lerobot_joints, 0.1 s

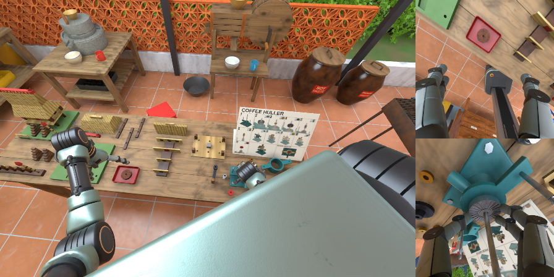R joints -25 7 97 -18 -62 -2, 307 -365 845, 21 -37 -91, 96 24 12, 44, tips 0 -31 145, 12 34 147, -12 26 146. L joints 24 0 79 0 -103 90, 545 237 1011, 0 0 -100, 0 -100 0, 126, tips 0 75 145, 12 -74 147, -12 -74 147. Torso joints 933. Base. Head -26 57. Camera 116 -31 1680, 48 -23 -84, -44 -90 0
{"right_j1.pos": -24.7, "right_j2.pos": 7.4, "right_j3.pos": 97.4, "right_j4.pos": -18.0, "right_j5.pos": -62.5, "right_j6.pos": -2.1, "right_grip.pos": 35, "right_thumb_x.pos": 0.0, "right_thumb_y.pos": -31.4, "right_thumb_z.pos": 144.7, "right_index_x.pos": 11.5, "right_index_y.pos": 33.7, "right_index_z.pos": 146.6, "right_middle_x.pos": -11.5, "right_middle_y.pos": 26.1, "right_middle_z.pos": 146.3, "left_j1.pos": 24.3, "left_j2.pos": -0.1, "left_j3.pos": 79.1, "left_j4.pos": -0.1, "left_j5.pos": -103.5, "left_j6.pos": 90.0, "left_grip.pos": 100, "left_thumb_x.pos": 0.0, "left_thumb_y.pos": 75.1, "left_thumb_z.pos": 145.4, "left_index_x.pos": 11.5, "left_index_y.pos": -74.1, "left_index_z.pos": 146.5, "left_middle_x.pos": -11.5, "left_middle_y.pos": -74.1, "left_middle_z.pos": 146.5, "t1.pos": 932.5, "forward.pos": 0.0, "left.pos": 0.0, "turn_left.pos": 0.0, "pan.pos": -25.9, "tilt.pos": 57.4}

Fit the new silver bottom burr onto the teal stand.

{"right_j1.pos": -24.4, "right_j2.pos": 7.4, "right_j3.pos": 96.2, "right_j4.pos": -17.9, "right_j5.pos": -61.6, "right_j6.pos": -1.8, "right_grip.pos": 23, "right_thumb_x.pos": 0.0, "right_thumb_y.pos": -5.4, "right_thumb_z.pos": 136.7, "right_index_x.pos": 11.5, "right_index_y.pos": 6.7, "right_index_z.pos": 138.7, "right_middle_x.pos": -11.5, "right_middle_y.pos": 8.1, "right_middle_z.pos": 141.2, "left_j1.pos": 24.3, "left_j2.pos": -0.1, "left_j3.pos": 79.1, "left_j4.pos": -0.1, "left_j5.pos": -103.5, "left_j6.pos": 90.0, "left_grip.pos": 100, "left_thumb_x.pos": 0.0, "left_thumb_y.pos": 75.2, "left_thumb_z.pos": 145.4, "left_index_x.pos": 11.5, "left_index_y.pos": -74.1, "left_index_z.pos": 146.5, "left_middle_x.pos": -11.5, "left_middle_y.pos": -74.1, "left_middle_z.pos": 146.5, "t1.pos": 932.6, "forward.pos": 0.0, "left.pos": 0.0, "turn_left.pos": 0.0, "pan.pos": -25.8, "tilt.pos": 57.4}
